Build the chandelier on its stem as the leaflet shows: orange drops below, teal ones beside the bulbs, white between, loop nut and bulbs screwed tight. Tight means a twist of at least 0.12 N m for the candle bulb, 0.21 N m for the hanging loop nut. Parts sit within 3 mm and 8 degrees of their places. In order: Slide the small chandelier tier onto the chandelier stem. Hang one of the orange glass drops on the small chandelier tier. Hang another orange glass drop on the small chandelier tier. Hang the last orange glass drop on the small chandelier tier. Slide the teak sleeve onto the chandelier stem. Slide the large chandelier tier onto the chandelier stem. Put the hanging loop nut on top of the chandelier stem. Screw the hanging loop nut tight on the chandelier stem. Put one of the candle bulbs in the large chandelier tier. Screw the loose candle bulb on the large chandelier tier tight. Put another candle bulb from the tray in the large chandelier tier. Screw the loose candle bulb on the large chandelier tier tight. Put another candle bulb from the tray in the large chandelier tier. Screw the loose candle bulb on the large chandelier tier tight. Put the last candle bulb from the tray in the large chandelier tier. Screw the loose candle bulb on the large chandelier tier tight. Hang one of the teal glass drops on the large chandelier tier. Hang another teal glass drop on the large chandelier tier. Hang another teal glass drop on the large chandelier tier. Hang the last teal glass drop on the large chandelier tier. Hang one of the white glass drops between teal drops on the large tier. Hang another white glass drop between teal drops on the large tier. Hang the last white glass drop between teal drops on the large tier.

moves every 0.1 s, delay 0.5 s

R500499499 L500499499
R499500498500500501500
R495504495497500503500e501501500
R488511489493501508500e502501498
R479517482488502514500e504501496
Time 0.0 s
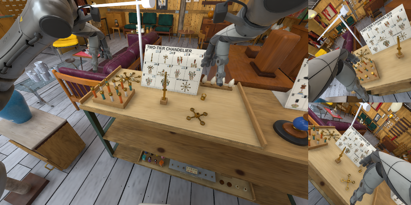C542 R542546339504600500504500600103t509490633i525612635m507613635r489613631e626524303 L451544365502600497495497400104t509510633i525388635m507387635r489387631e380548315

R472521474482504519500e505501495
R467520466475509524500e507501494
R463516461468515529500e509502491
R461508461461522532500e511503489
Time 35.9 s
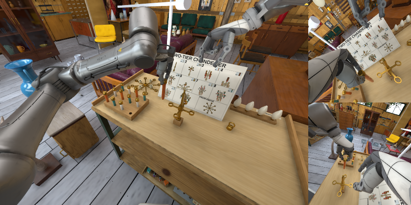C542 R556545360477595478430499571023t514523634i517578636m506547580r489543571e634510285 L517563362499600496446496416007t516465634i517432635m507452568r489453560e422554336

R549507519501504498500e497507510 Lt500487496
R550508520501503499500e495508512 Lt500487496
R550507520501504499500e493508517 Lt500487496
R549508520501504498500e490509521 Lt500487496
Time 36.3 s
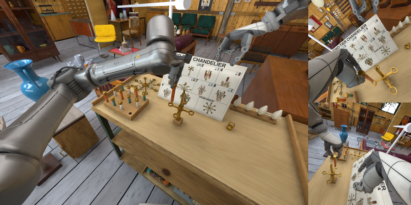C542 R577548369477595480434500575023t514523634i517578636m506547580r489543571e636514284 L524569362499600497446497416007t516465634i517432635m507452568r489453560e427557337

R547512520501504498500e487511524 Lt500487496
R544518520501504498500 Lt500487496
R539528517501505497500 Lt500487496
R532538513501505497500 Lt500487496
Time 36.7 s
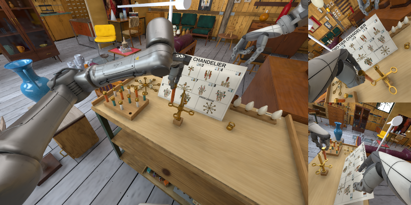C542 R599552379477596483438499579023t514523634i517578636m506547580r489543571e635517288 L524569362500600496445497417007t516465634i517432635m507452568r489453560e427558337

R521547509501505498500 Lt500487496
R512553504501505498500e503522504 Lt500487496
R504555500501504498500 Lt500487496
R499555497501504498500 Lt500487496
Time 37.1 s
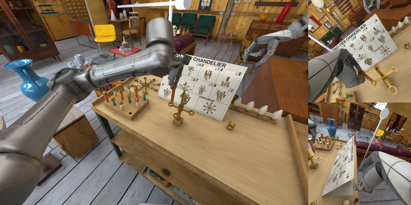C542 R618560387477596485443500582023t514523634i517578636m506547580r489543571e631522297 L524569362500600496445497417007t516465634i517432635m507452568r489453560e427558337

R497554498501504498500 Lt500487496
R497549499502504499500 Lt500487496
R497539500502503499500e501518502 Lt500487496
R498527499501502499500e498512503 Lt500487496
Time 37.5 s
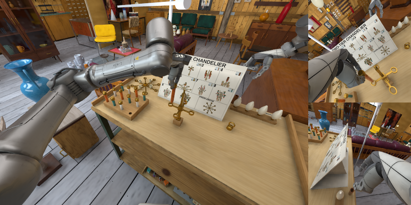C542 R625580390478597487449500586023t514523634i517578636m506547580r489543571e631530299 L524569361500600496445497417007t516465634i517432635m507452568r489453560e427558337

R498512499e496505505 Lt500487496
R498502498e497503504 Lt500487496
Lt500487496
Lt500487496i502514496
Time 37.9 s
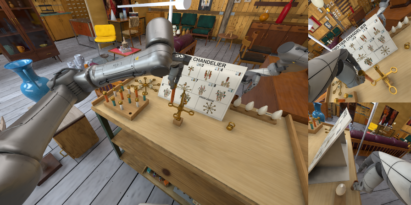C542 R625604391479597489453500589023t514523634i517578636m506547580r489543571e635540296 L524569362500600496445497417007t516465634i517432635m507452568r489453560e427558337

Lt500487496
Lt500487496
Lt500487496
Lt500487496
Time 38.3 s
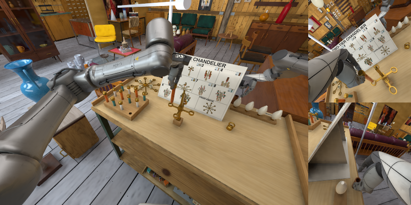C542 R624608391480597490454500589023t514523634i517578636m506547580r489543571e636541296 L524569362500600496445497417007t516465634i517432635m507452568r489453560e427558337

Lt500487496
R499499499 Lt500487496
Lt500487497
Lt500487497
Lt500487496
Lt500486496
Lt500486496
Lt500487496
Lt499487496
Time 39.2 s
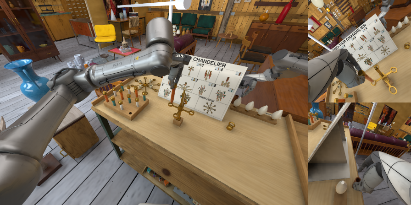C542 R624608391480597490454500589023t514523634i517578636m506547580r489543571e635541296 L524569362500600496445497417007t516466634i516432635m507452568r489453560e427558337

Lt499487496
Lt499487496
Lt499487496
L499500499t499487496
L498503499t499487496
L497508499t499487496
L496520499t499487496
L497532500t499487496
L498539500t499487496
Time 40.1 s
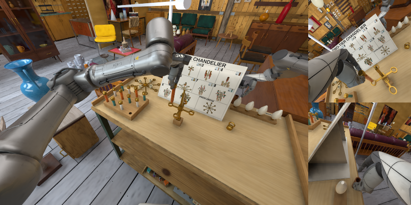C542 R625608391480597490454500589023t514523634i517578636m506547580r489543571e636541296 L524569362500600496445497417007t516465634i516432635m507452568r489453560e427558337

L498540500t499487496
L498535499t499487496
L498527498t499487496
L499515498t499487496
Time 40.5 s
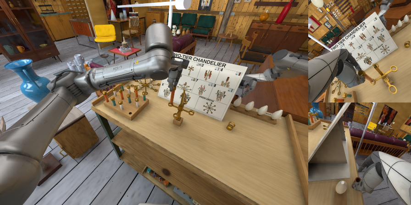C542 R624608391480597490454500589023t514523634i517578636m506547580r489543571e635541296 L523575362500600496445497417007t516465634i516432635m507452568r489453560e425564336

L499505498t499487496
Lt499487496
Lt499487496
Lt499487496
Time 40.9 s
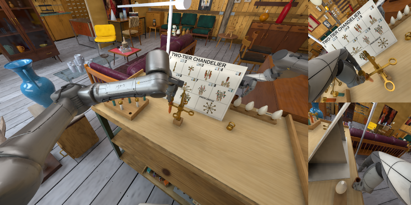C542 R625608391480597490454500589023t514523634i517578636m506547580r489543571e636541296 L523590362500600496445497417007t516465634i516432635m507452568r489453560e423572334

Lt499487496
Lt499487496
Lt499487496
L499499499t499493498i501507498
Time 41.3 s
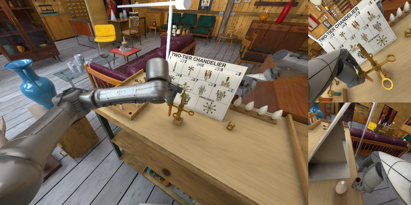C542 R625608391480597490454500589023t514523634i517578636m506547580r489543571e636541296 L522594362500600496445497417007t516465634i516432635m507452568r489453560e423575333

L499500499t500499500i500501500
Lt500501500i500499500
hold
Lt500501500i500499500
Li500499500
L499490499t499505500i500495500m500500501
L498474500t499508500i500493500m500502504r500502505
L489470507m500502508e495478504
L474480520i500498500m500501508r500501506
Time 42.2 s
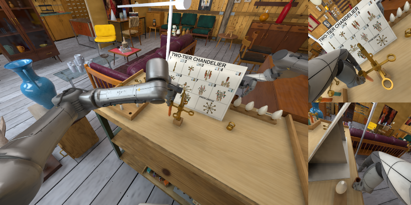C542 R625608391480597490454500589023t514523634i517578636m506547580r489543571e636541296 L522594362500600496445497417010t516467634i516430635m507452568r489453560e423575333

L461493530m499499507r500501506
L456501533
L456506532r500501504
L457507531m500500501r500501502
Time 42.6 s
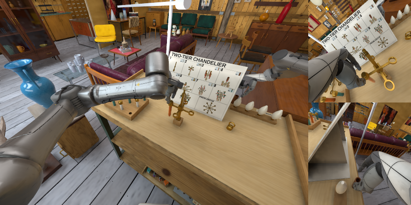C542 R624608391480597490454500589023t514523634i517578636m506547580r489543571e635541296 L521587363500600496445497417020t514475635i516424635m507454572r489455564e422570334

L458508532m500500501
L458507533
L458507532
L460506530501499500500
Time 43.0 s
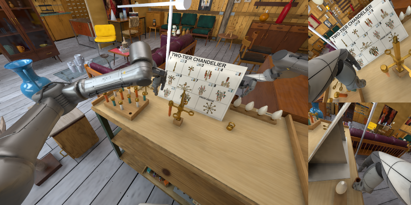C542 R625608391480597490454500589023t514523634i517578636m506547580r489543571e636541296 L504586377500600496445497417021t514476635i516423635m506453579r489456570e409569330

L465504525
L473503519
L483501512
L493500505
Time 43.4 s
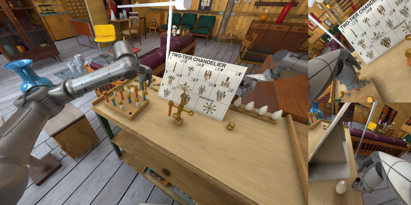C542 R625608391480597490454500589023t514523634i517578636m506547580r489543571e636541296 L486590391500600496445496417021t514476635i516423635m507453580r489457571e399569325

hold
hold
hold
hold
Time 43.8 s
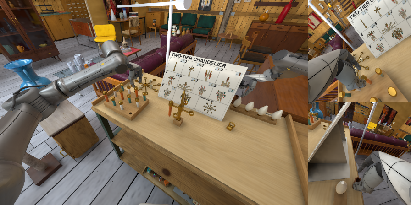C542 R625608391480597490454500589023t514523634i517578636m506547580r489543571e636541296 L475592400500600496445497416021t514476635i516423635m507453580r489457571e395569323

hold
hold
L498509498
L498518498t501497500i500502500
L497520498t501493500i500505500
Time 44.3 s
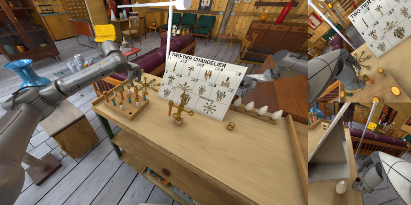C542 R625608391480597490454500589023t514523634i517578636m506547580r489543571e636541296 L474592401500600497445497416021t514476635i516423635m507453580r489457571e395569323

L498516499t502491500i500508500
L499509498t502490500i500510500e500503499
Lt501495500i501511500
Lt500499499i500502499
Lt501493497i501506497m500500499r500500499
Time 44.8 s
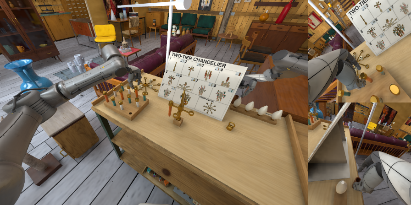C542 R625608391480597490454500589023t514523634i517578636m506547580r489543571e636541296 L474597400500600497445497416019t514474635i517424635m507453580r489457571e394571322

Lt501486496i501509496m500500496r500500497
Lt502484495i502513496
L499496499t501486496m500500497r500500497
L499481500t501487496m500500497r500500497
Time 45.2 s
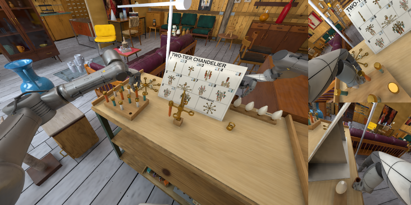C542 R625608391480597490454500589023t514523634i517578636m506547580r489543571e636541296 L474600400500600497445497416009t515468635i517432636m507453580r489457571e394573322

L499464500500501500500t501487496m500500497r500500497
L501451498500505500500t501487496m500500497r500500497
L505446496500509500500t501487496m500500497r500499497
L513446491500512500500t501487496m500500497r500499497
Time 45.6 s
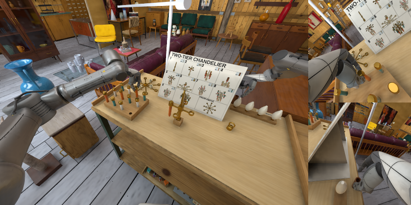C542 R625608391480597490454500589023t514523634i517578636m506547580r489543571e636541296 L474600400500600497445497416007t516466634i517432635m507453576r489457568e394572321

L522451486500514500500t501487497m500500497r500499497
L532460482500515500500t501487497m500500497
L540470478499514500500t501487496m500499498r500499498
L546480475499513499500t501487496m500499498
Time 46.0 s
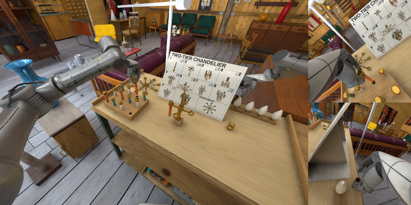C542 R625608391480597490454500589023t514523634i517578636m506547580r489543571e636541296 L474585400500600497441497419007t516465634i517432635m507453573r489456565e394566323

L549487474500512499500t501487496r500498499
L549493473500511500500t501487496i502514496
L549495472500511500500t501487496e531496510
L549496472500511499500t501487496e533495510
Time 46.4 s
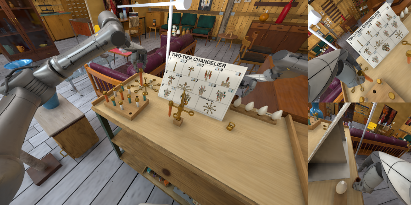C542 R625608391480597490454500589023t514523634i517578636m506547580r489543571e636541296 L488565392498600497424497435007t516465634i517432635m507452569r489455561e402553329

L548495473500511499500t501487496
L547495474500511499500t501487496
L546496475500511499500t501487496
L542506476500512500500t501487496
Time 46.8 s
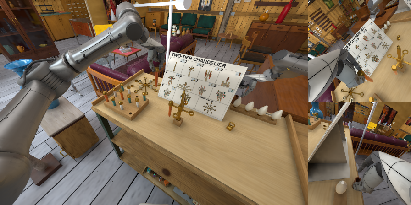C542 R625608391480597490454500589023t514523634i517578636m506547580r489543571e636541296 L507561383498600497415497447007t516465634i517432635m507452567r489453560e412551333

L536516479500513500500t501487496
L521522487500511499500t501487496
L507522494500507499500t501487496
L500513498500503499500t501487496
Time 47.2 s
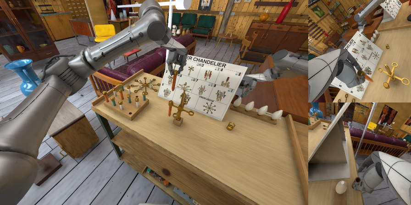C542 R625608391480597490454500589023t514523634i517578636m506547580r489543571e636541296 L530559370498600497407497464007t516465634i517432635m507452567r489453560e430548338

Lt501487496
R499498498 Lt501487496
Lt501488496
Lt501488496
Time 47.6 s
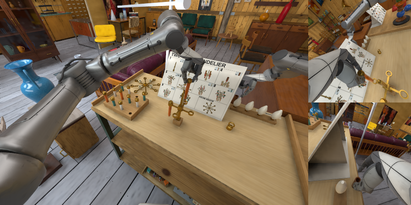C542 R624608391480597490454500589023t514523634i517578636m506547580r489543571e635541296 L541568365497600498402497479007t516465634i517432635m507452567r489453560e437553338

L498499499t501487496
Lt501487496
Lt501487496
Lt501487496
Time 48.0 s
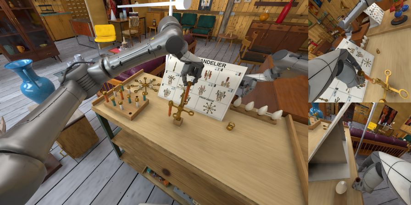C542 R624608391480597490454500589023t514523634i517578636m506547580r489543571e635541296 L541569365497600498402497479008t516466634i517432635m507452567r489453560e437554338

L499499499t501487496
L499500499t501487496
L500502499t501487496
L501507500t501487496
L501520499t501487496
L500532499t501487496
L499539499t501487496
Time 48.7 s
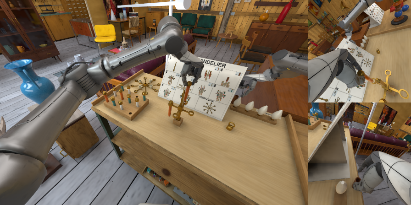C542 R624608391480597490454500589023t514523634i517578636m506547580r489543571e635541296 L541569365498600498402497479008t516466634i517432635m507452567r489453560e437554338

L498541500t501487496
L497536499t501487496
L497527498t501487496
L498515497t501487496
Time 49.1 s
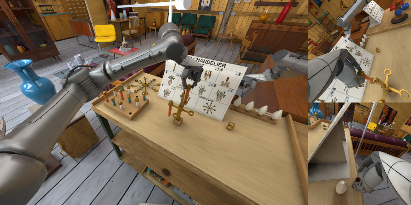C542 R624608391480597490454500589023t514523634i517578636m506547580r489543571e635541296 L542576365497600497402497479008t516466634i517432635m507452567r489453560e437557338

L499504498t501487496
hold
hold
hold
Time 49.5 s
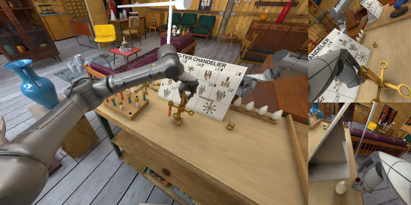C542 R624608391480597490454500589023t514523634i517578636m506547580r489543571e636541296 L541593365497600498402497479008t516466634i517432635m507452567r489453560e435569336

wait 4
L498499499t501494498i501507498
L498500499t500501500i500501500
Li500499500
hold
Lt500500499i500499500
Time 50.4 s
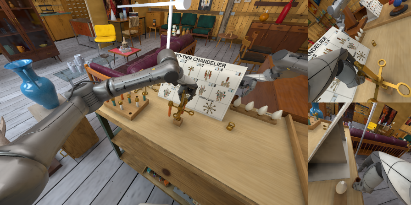C542 R624608391480597490454500589023t514523634i517578636m506547580r489543571e635541296 L541595365497600498402497479008t516466634i517432635m507452567r489453560e435570336

L499496499t500501500i500499500
L498483499t499505500i500495500m500500501
L494470500501500500500t499507501i500493500m500501506r500502505
L480472505t499506500i499495500m500502508
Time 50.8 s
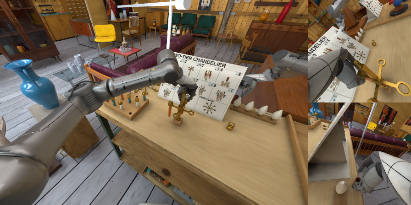C542 R624608391480597490454500589023t514523634i517578636m506547580r489543571e635541296 L541595365498600498402497479010t516468634i517430636m507452567r489453560e435570336

L463482511502500500500m500502508r500501506
L453494515502500500500m500500506r500501506
L450502516502500501500m500499504r500501505e463499493
L450505515502500501500m500500502r500501504
